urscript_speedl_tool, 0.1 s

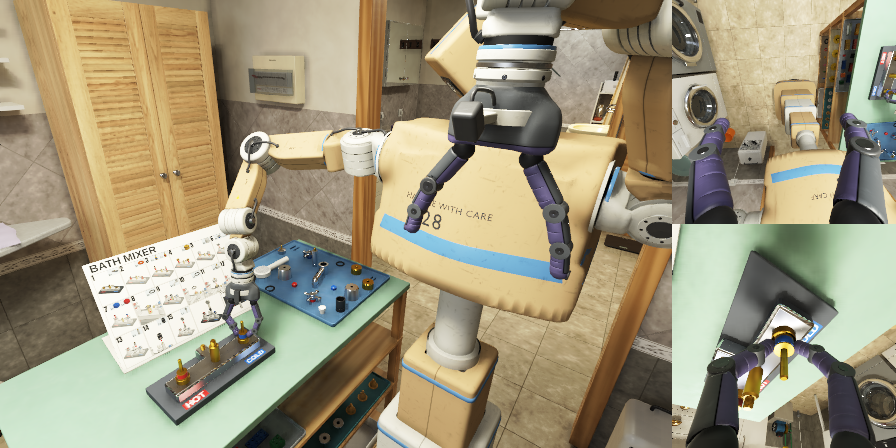R -244 677 802, -3 98 -20, 99 -1 -16, 19, tips 0 -18 145, 0 18 146. L 147 164 335, -1 100 -1, -77 0 63, 126, tips 0 75 146, 0 -74 147. Base. Camera 759, 0 40 91, 100 -1 0

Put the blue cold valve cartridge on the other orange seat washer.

speedl(in_tool([0.000, 0.000, 0.000, 0.00, 0.00, 0.00]), a=5) # right
rq_move(200) # right
set_thumb([0.000, -0.026, 0.002]) # right
set_index([0.000, 0.028, 0.003]) # right
speedl(in_tool([0.000, 0.000, 0.000, 0.00, 0.00, 0.00]), a=5) # left
rq_move(0) # left
set_thumb([0.000, 0.000, 0.000]) # left
set_index([0.000, 0.000, 0.000]) # left
set_base([0.000, 0.000, 0.00])
